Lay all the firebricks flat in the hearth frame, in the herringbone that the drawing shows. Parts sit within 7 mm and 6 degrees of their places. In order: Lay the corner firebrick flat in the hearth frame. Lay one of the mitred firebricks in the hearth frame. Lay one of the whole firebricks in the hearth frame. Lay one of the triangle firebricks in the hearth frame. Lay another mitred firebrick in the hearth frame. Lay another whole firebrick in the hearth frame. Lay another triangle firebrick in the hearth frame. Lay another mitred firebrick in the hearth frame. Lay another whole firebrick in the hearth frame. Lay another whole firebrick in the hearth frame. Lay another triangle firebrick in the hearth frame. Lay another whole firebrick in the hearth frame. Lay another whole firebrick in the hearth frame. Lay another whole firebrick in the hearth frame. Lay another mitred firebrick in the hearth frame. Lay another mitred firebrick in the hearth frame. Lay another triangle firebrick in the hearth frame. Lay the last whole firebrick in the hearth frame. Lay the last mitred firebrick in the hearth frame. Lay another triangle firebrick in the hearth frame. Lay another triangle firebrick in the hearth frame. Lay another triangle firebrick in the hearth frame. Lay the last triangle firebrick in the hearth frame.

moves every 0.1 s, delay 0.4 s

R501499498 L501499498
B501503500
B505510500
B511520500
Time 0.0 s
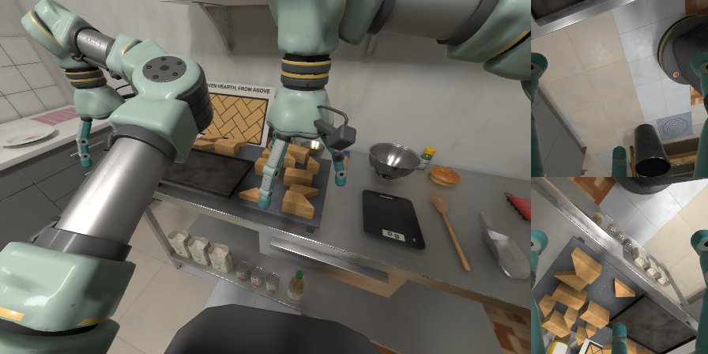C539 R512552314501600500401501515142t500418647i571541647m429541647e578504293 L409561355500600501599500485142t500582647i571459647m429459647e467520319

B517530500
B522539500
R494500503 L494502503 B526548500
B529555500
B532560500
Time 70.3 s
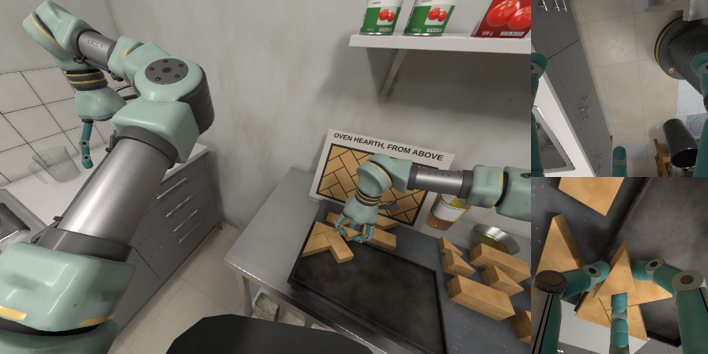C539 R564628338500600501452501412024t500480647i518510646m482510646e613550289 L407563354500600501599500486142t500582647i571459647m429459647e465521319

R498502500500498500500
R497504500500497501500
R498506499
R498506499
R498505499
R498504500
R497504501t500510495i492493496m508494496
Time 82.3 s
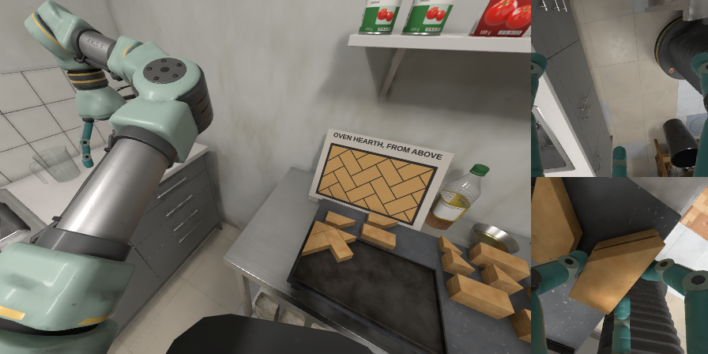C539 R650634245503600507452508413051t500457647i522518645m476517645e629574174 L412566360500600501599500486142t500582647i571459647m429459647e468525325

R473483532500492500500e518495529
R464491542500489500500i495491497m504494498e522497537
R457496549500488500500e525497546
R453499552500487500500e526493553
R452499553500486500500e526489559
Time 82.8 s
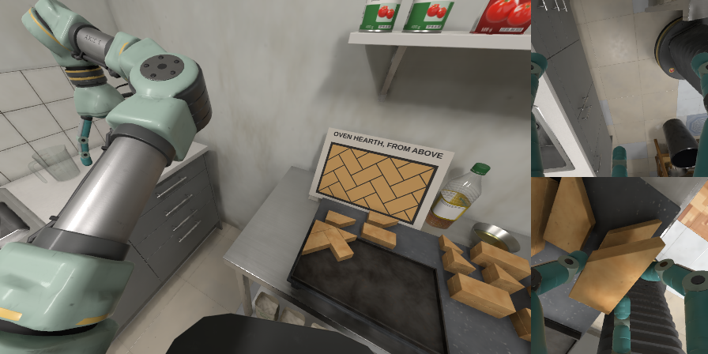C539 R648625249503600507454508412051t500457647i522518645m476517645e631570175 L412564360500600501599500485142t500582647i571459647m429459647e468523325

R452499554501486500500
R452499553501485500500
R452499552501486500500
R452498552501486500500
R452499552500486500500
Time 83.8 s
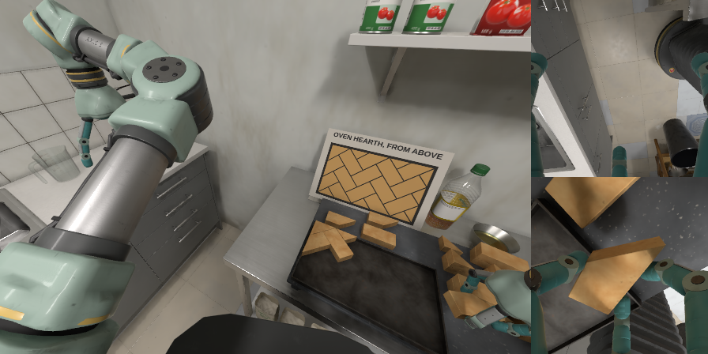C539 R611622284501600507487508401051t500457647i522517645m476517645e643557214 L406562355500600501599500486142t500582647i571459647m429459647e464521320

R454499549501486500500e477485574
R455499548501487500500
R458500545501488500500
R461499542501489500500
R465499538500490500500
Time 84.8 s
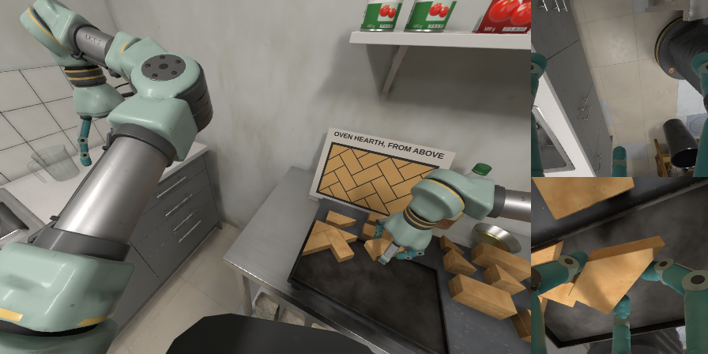C539 R580623319498600507521507402050t500457647i522517645m477517645e631544266 L407561354500600501599500486142t500582647i571459647m429459647e464520319

R495511504
R498509502
hold
hold
hold
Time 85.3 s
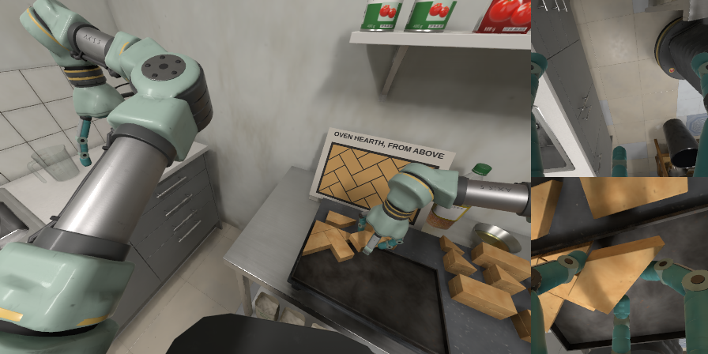C539 R574625326498600507528507404050t500457647i522517645m477517645e625545276 L407561354500600501599500486142t500582647i571459647m429459647e464520319

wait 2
R499500498500499501500
R500502498
R500504498
R500504499500499500500
R499504500
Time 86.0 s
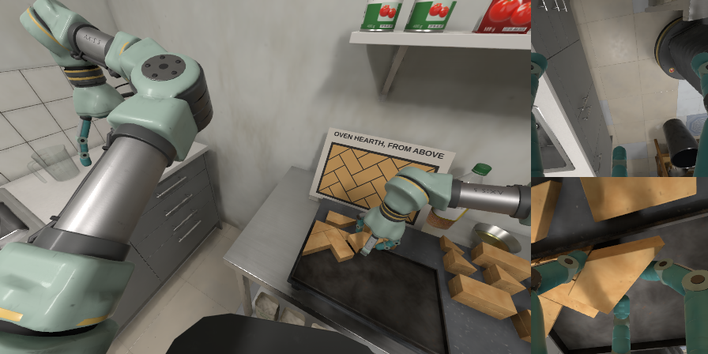C539 R574628327498600507528508404050t500457647i522517645m477517645e624547277 L407561354500600501599500486142t500582647i571459647m429459647e464520319

R497503500
R496502501i497489498m502493499
R496501500
R497500500
R498500500i494493497m504495498
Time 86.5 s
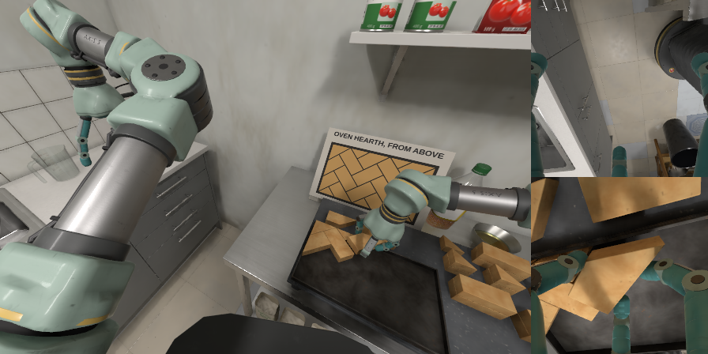C539 R574630327497600507529508405050t500457647i522517645m477517645e624548277 L407561354500600501599500486142t500582647i571459647m429459647e464520319

hold
hold
R499499499
hold
hold
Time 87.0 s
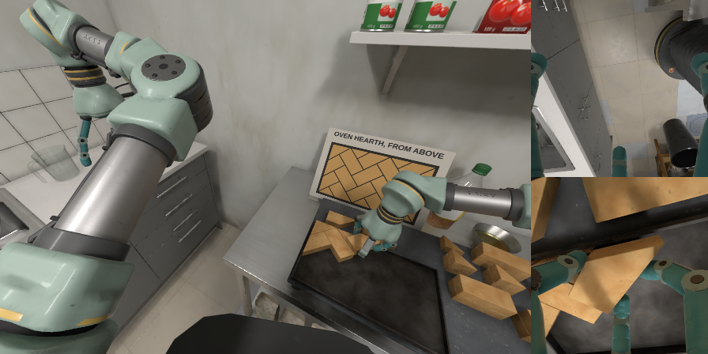C539 R573631327497600507529508405050t500457647i522517645m477517645e624549278 L407561354500600501599500486142t500582647i571459647m429459647e464520319

hold
R500498498
R500498497
R500499497
R499500497t500509498i496494498m503496498
Rt500503500i499498500m501498500
Rt500499500i501500500m499500500
Rt500498500i502501500m498501500
Rt500497500i503501500m497502500
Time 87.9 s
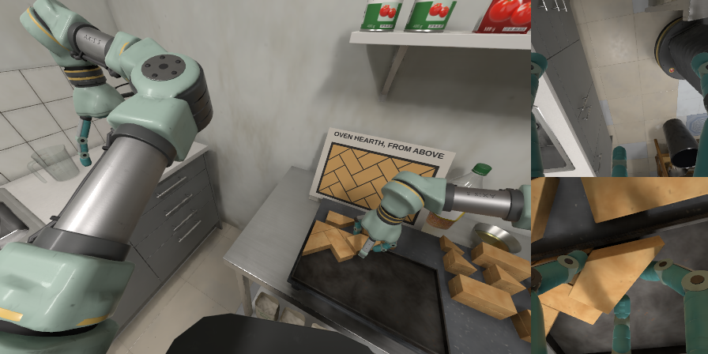C539 R573631327497600507529508405050t500457647i522517645m477517645e624549277 L407561354500600501599500486142t500582647i571459647m429459647e464520319

Rt500496500i504502500m496502500
Rt500491500i516507501m485507501
Rt500495500i516506501m485506502
Rt500499500i514505501m487505502
Rt500503499i507502500m493502500
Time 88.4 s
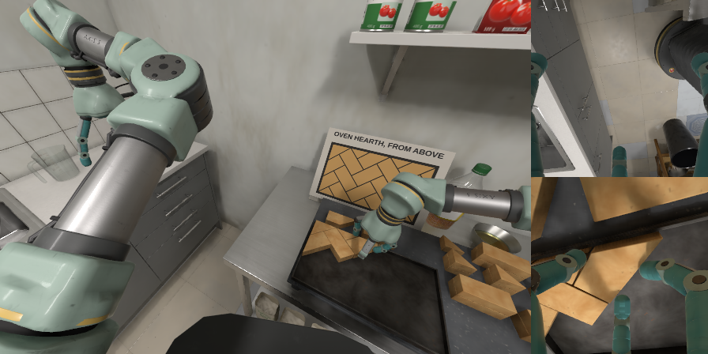C539 R573631327497600507529508405055t500454647i524518645m475518645e624549278 L407561354500600501599500486142t500582647i571459647m429459647e464520319

Rt500503500
Rt500502500m499500500
hold
hold
R499497499
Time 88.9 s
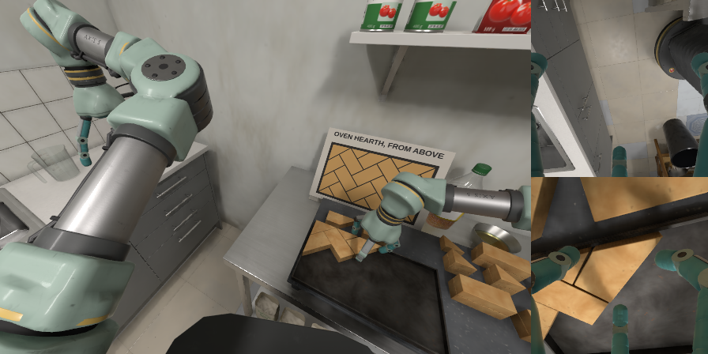C539 R573631327497600507529508405081t500449647i541525647m459525647e624549278 L407561354500600501599500486142t500582647i571459647m429459647e464520319

R500494499
R500488499
R500483499
R499481499
R498482499
R498486499
R499489499
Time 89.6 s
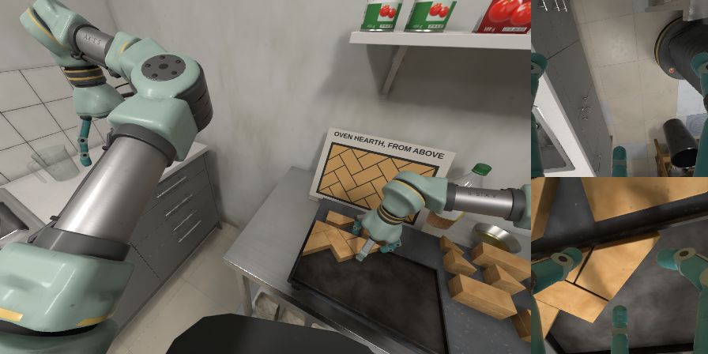C539 R573629327497600507529508405082t500451647i542525646m458525647e624548277 L407561354500600501599500486142t500582647i571459647m429459647e464520319

R499493499
hold
hold
hold
R500494499
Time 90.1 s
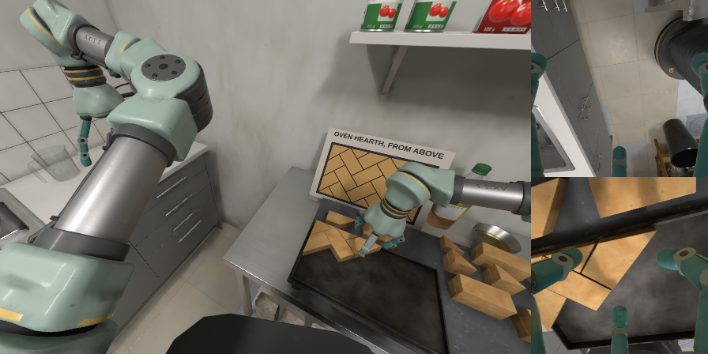C539 R573625327497600507529508405082t500451647i542525646m458525647e624546277 L407561354500600501599500486142t500582647i571459647m429459647e464520319

R502489499500501500500
R509485498500503500500
R518483497500506500500i500499500
R532485494499510500500
R545489491499514501500t500501500i499499500m501499500e517495473
R557494489498517501500i499500500m500499500
R567497488498520501500
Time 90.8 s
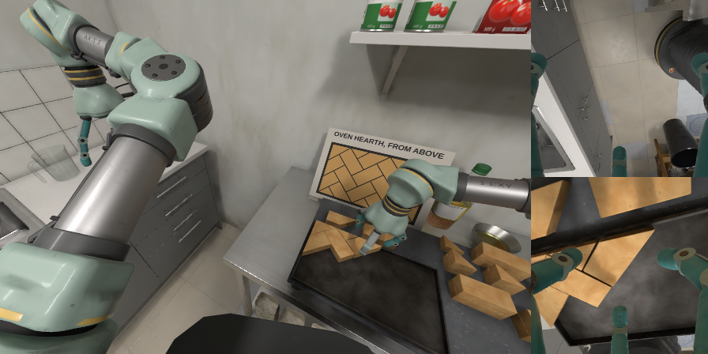C539 R574622327497600507528508404082t500451647i542525646m458525647e624544276 L407561354500600501599500486142t500582647i571459647m429459647e464520319

R572500489498521500500
R574501490498522500500t500501500i499499500m501499500
R573499492498522500500i500499500m501500500
R572496492498522500500i499499500
R571495491498522500500
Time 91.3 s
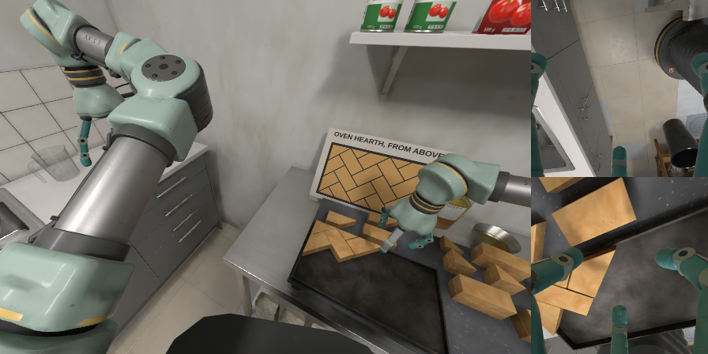C539 R593619324497600506509506401080t500452647i541524646m458524647e633544262 L407561354500600501599500486142t500582647i571459647m429459647e464520319

R570496488498522499500
R569497487497522499500
R569498485497522499500t500501500m501499500
R566497485498521499500
R563497485498520499500e501500497
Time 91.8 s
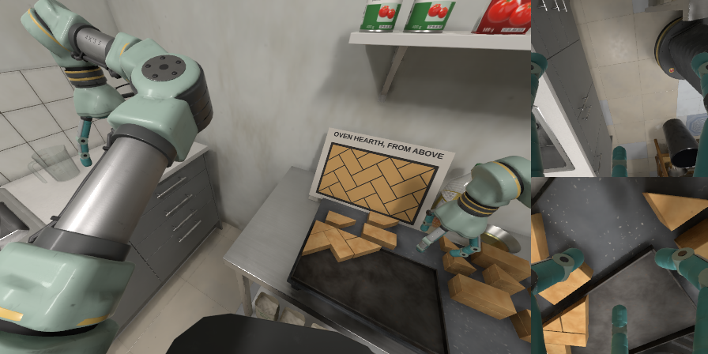C539 R620619322498600504481503402079t500452647i541523646m459524647e637546252 L406561355500600501599500486142t500582647i571459647m429459647e464520319

R558496487499518499500
R554497490499516499500t500501500i499499500m502499500
R547498492500514499500i499500500m501500500
R541500494500513499500
R533503495500511499500
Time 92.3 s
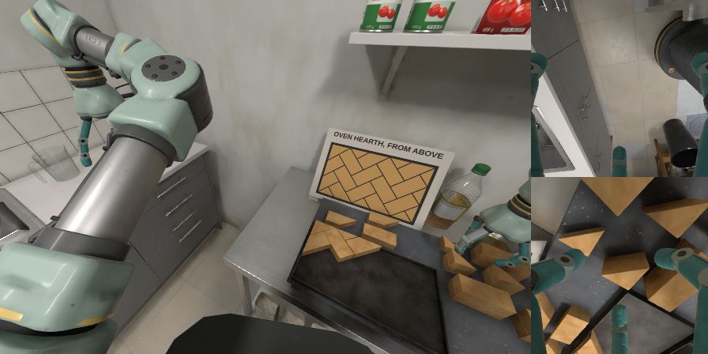C539 R643619318499600501457501410078t500453647i541523646m459523647e639547248 L406561355500600501599500486142t500582647i571459647m429459647e464520319

R526507496500509499500
R518510497
R510512497
R504510498
R501508498
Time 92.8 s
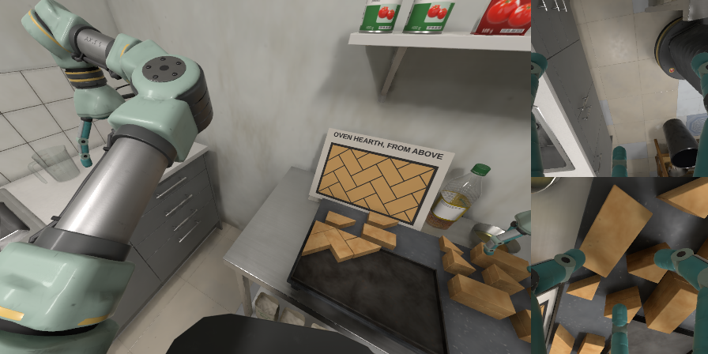C539 R661619315499600501441500419076t500454647i540523646m460523647e638548249 L406561355500600501599500486142t500582647i571459647m429459647e464520319

hold
hold
hold
hold
hold
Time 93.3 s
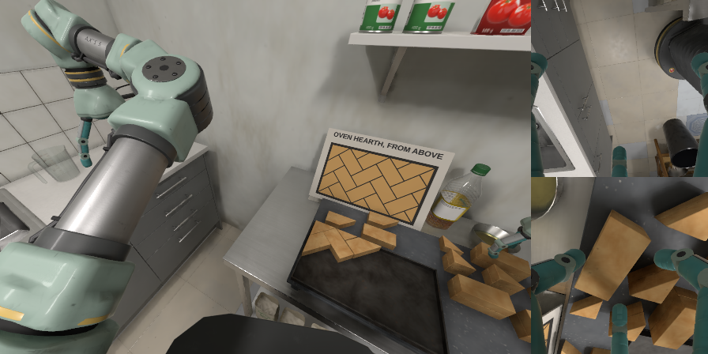C539 R666624315500600501437500422076t500454647i540523646m460523647e638550251 L406561354500600501599500486142t500582647i571459647m429459647e464520319

R498500499
R498502499
R498504499
R497504499
R497505499
R497505499
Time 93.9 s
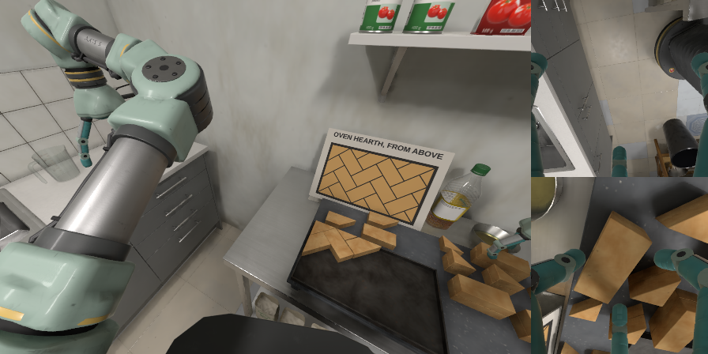C539 R666625315500600501437500422076t500454647i540523646m460523647e638551251 L406561354500600501599500486142t500582647i571459647m429459647e464520319

R498505499
R498505499
R499505499
R499505499
R498505499
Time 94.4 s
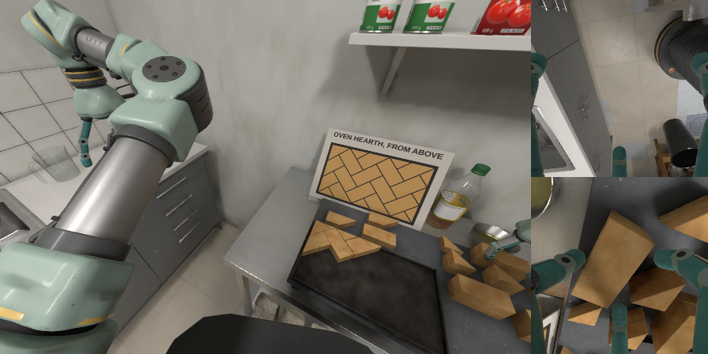C539 R665627315500600501437500422076t500454647i540523646m460523647e638552251 L406561354500600501599500486142t500582647i571459647m429459647e464520319

R498505499
hold
hold
hold
hold
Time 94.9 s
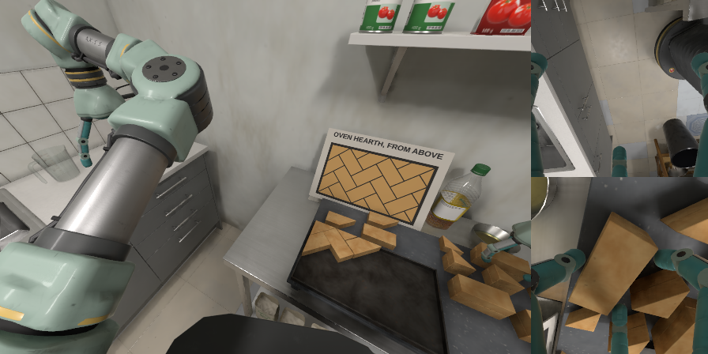C539 R666630315500600501437500422076t500454647i540523646m460523647e638553252 L406561355500600501599500486142t500582647i571459647m429459647e464520319

Rt500504500i497498500m504498500
Rt500505500i496497500m504497500
Rt500505500i496497500m504497500
Rt500501500i496497500m505497500
Ri496498500m505497500
Ri496498500m505497500
Ri496498500m505497500
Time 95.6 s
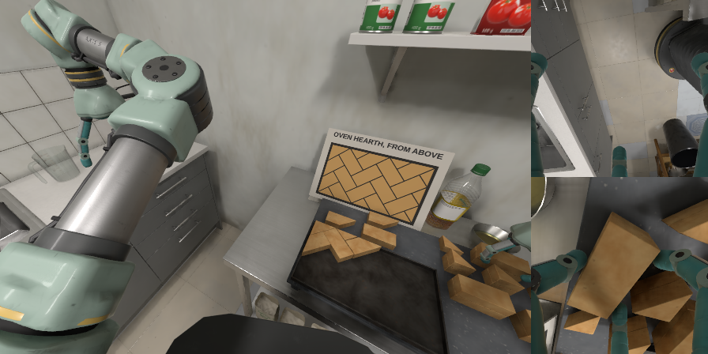C539 R665631315500600501437501422071t500456647i538522647m463522647e638553252 L406561355500600501599500486142t500582647i571459647m429459647e464520319

Ri496497500m505497500
Ri501500500m505496500
Ri501500500m505496499
Rm503497499
Rt500505499i494496499m506496498
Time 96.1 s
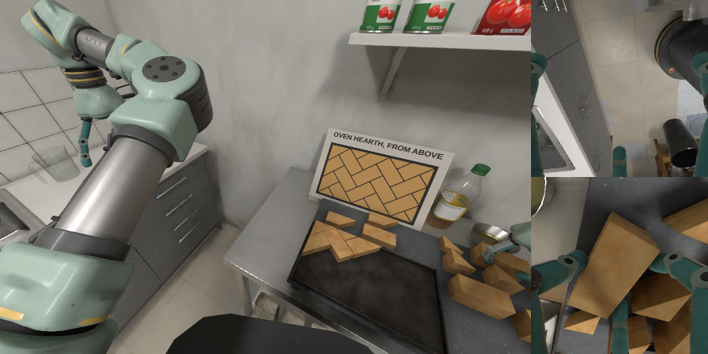C539 R665631315500600501437500422064t500457647i533520647m468519647e638553252 L406561354500600501599500486142t500582647i571459647m429459647e464520319

Rt500509498i489493497m510493496
Rt500512497i486492496m513490495
Ri490493497
Rt500513498i494493498m508490497
Rt500512498i497492499
Rm506489497
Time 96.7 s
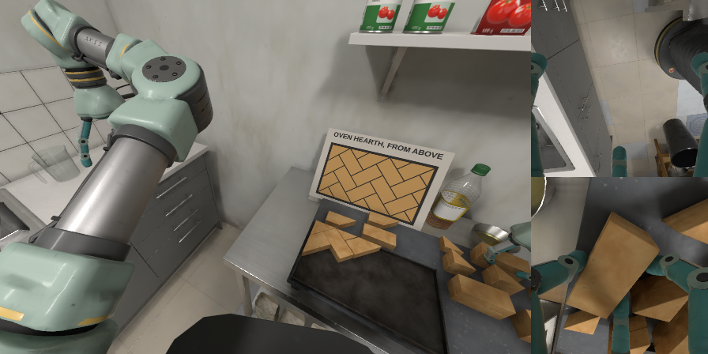C539 R666631315500600501437500422054t500457647i527518646m475517646e638553252 L406561355500600501599500486142t500582647i571459647m429459647e464520319

R498497498
hold
Ri497492498m504488497
R498497499
hold
Ri499492498
hold
R498495499
R498492499m503488497
R498485499
R498478498t500514497i500492499m503489497
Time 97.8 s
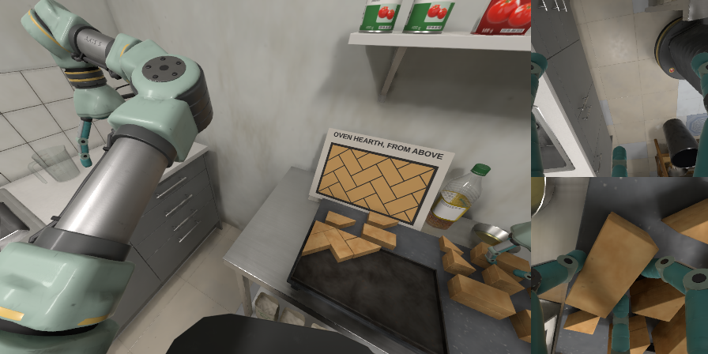C539 R665631315500600501437500422052t500456647i525516645m476516646e637553252 L406561354500600501599500486142t500582647i571459647m429459647e463520319

R494473498
R486470498500502500500
R472474498500505500500
R456482498500509500500
R442491498500512500500
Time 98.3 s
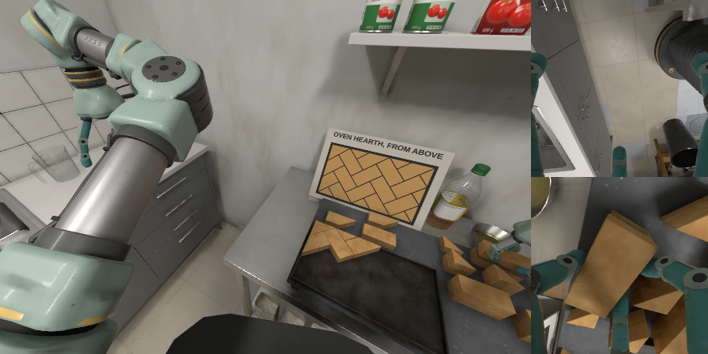C539 R665627315500600501437500422052t500456647i526515645m476515646e638552251 L406561354500600501599500486142t500582647i571459647m429459647e463520319

R433497497501514500500
R428500497500515500500e501498494
R425500497500515501500e500498500
R424500496500516501500e498497506
R423499496500516501500
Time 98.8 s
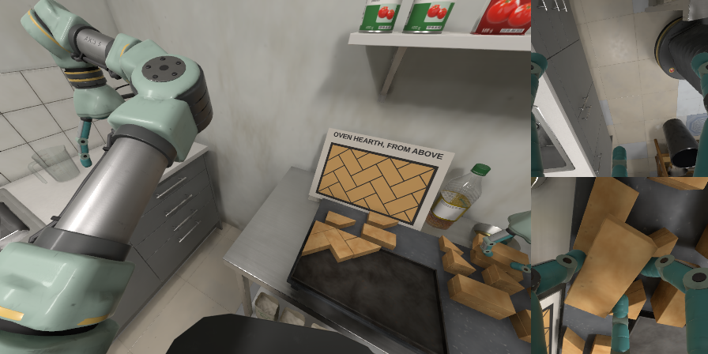C539 R650621315500600501429501429052t500455647i526515645m476515646e639549245 L406561354500600501599500486142t500582647i571459647m429459647e463520319

R422500496500516500500
R422500496500515500500
R425500497500515500500
R429499498500514501500
R436498499500514501500
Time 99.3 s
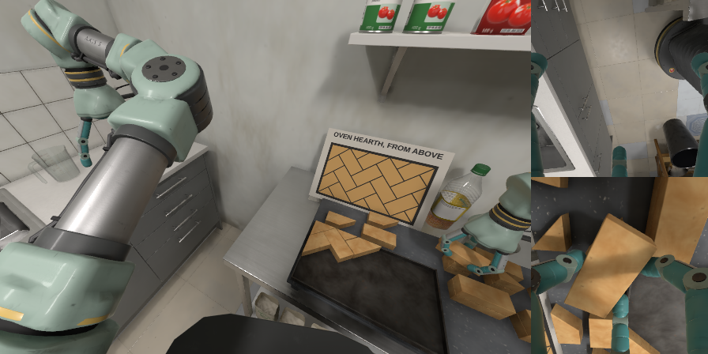C539 R623622314500600501417501445052t500455647i526515646m476515646e639548246 L406562355500600501599500486142t500582647i571459647m429459647e464521319

R442498499500512501500
R448498498500511501500
R453499497500510500500
R460501497501508500500e488499525
R468505497500507500500
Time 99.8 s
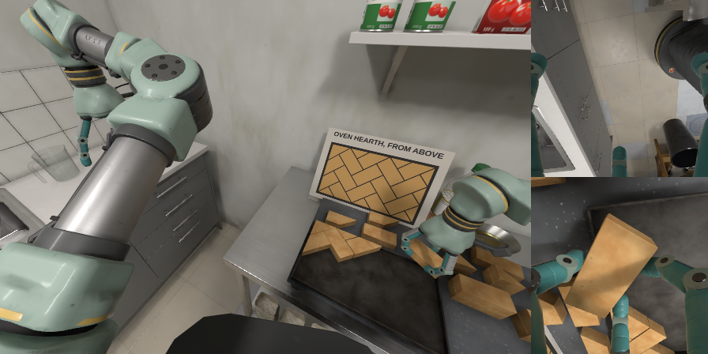C539 R600621314500600501409501459052t500455647i526515646m476515646e637548253 L406561355500600501599500486142t500582647i571459647m429459647e464520319

R476509498
R485511498500503500500
R492511499
R497508499
R499505499
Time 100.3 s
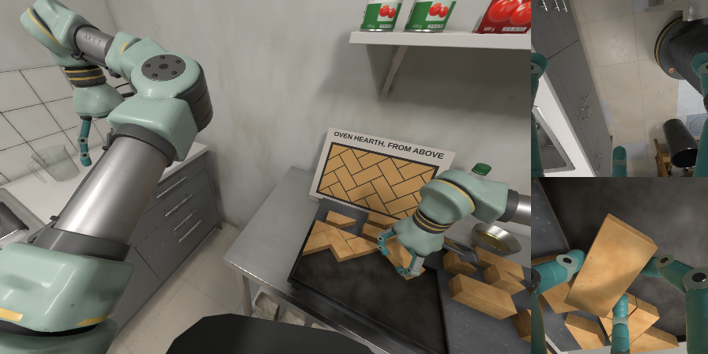C539 R585622314500600501405501470052t500455647i526515646m476515646e633548262 L407561354500600501599500486142t500582647i571459647m429459647e464520319

hold
hold
hold
hold
hold
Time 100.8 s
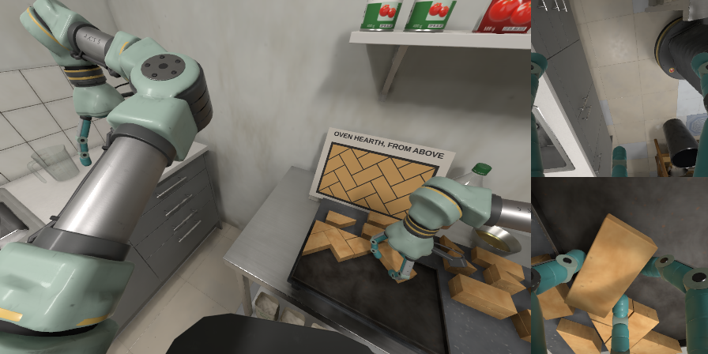C539 R585629315500600501404500472052t500455647i526515646m476515646e635552266 L410563356500600501599500486142t500582647i571459647m429459647e467522320

hold
R500498499
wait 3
R499499499
R499500499
R499502499
R499503499
R498504499
R498504500
R498504500
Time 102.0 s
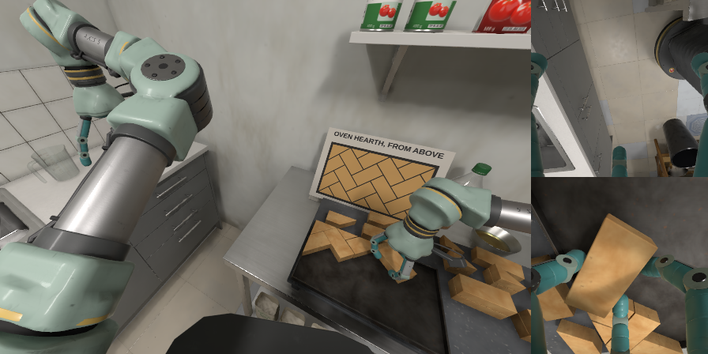C539 R586629315500600501404500472052t500455647i526515646m476515646e635552266 L410563356500600501599500486142t500582647i571459647m429459647e467522320

R498504500
R499504499
R499504499500501500500
R499504499
R499504499
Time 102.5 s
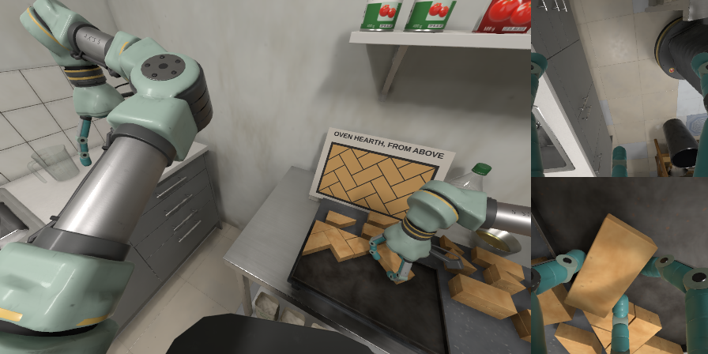C539 R585631315500600501404500472052t500455647i526515646m476515646e635553267 L410563356500600501599500486142t500582647i571459647m429459647e467522320

R499504499
R499504500
R499503500
R499503500
R499502500
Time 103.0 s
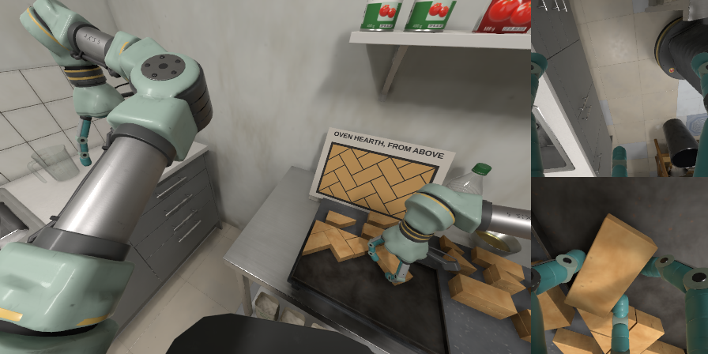C539 R585634315500600501404500472052t500455647i526515646m476515646e635555267 L410563356500600501599500486142t500582647i571459647m429459647e467522320

R498502500
R497501501
R497501501
R498502500
hold
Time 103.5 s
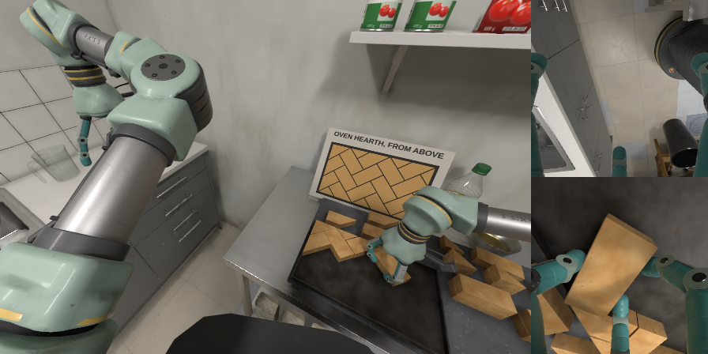C539 R585636316500600501404500472052t500455647i526515646m476515646e634556268 L410563356500600501599500486142t500582647i571459647m429459647e467522320

hold
hold
hold
hold
R500498499
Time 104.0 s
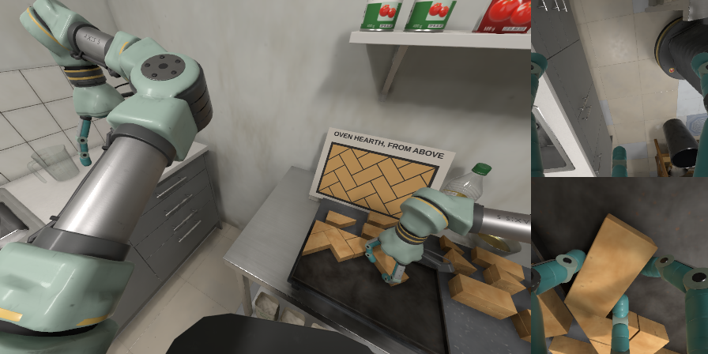C539 R585637316500600501404500472052t500455647i526515646m476515646e634556269 L410563356500600501599500486142t500582647i571459647m429459647e467522320

hold
R501499499t500511498i499496499m503494499
Rt500504500i500498500m501498500
Rt500499500i501500500m499500500
Rt500498500i502501500m498500500
Rt500497500i503501500m497501500
Rt500496500i505502500m496501500
Rt500492500i515507501m483508500
Rt500495500i513507501
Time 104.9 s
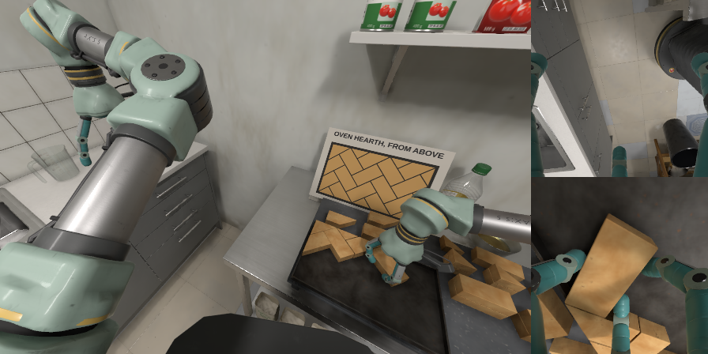C539 R585637316500600501404500472055t500454647i526516646m476516646e634556268 L410563356500600501599500486142t500582647i571459647m429459647e467522320

Rt500500499m488505500
Rt500504500m495502500
Rt500505500m496501500
Rt500503500
hold
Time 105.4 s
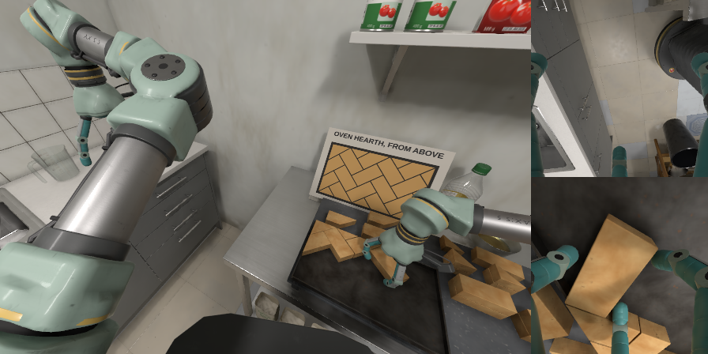C539 R586637316500600501404500472080t500447647i540523647m461523646e634557268 L410563356500600501599500486142t500582647i571459647m429459647e467522320

Rm496501501
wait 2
R499496500m496501500
R499493500
R499487499
R499483499m496500500
R499479498m498500500
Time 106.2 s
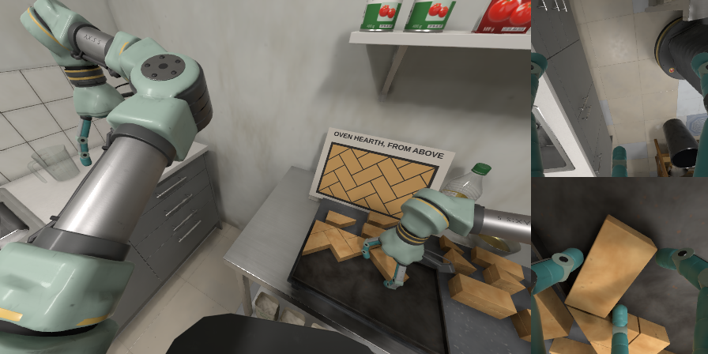C539 R586637316500600501404500472079t500452647i541524647m459524647e634556268 L410563356500600501599500486142t500582647i571459647m429459647e467522321

R499476498m501499500
R499477499m502500500
R499480499500500499500
R499485499m502500500
R499489499
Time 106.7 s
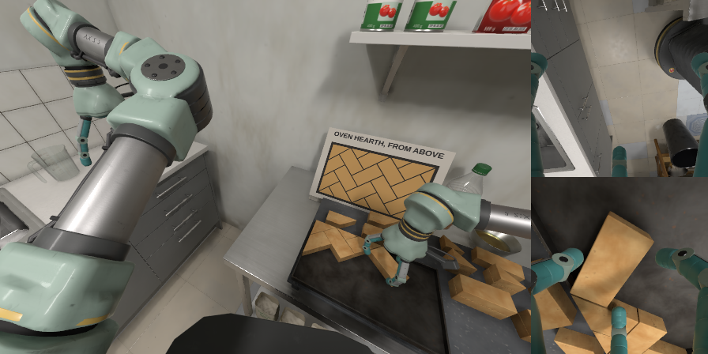C539 R586632316500600501404500472081t500452647i541524647m456524647e635554267 L410563356500600501599500486142t500582647i571459647m429459647e467522320

hold
hold
hold
hold
R499495499
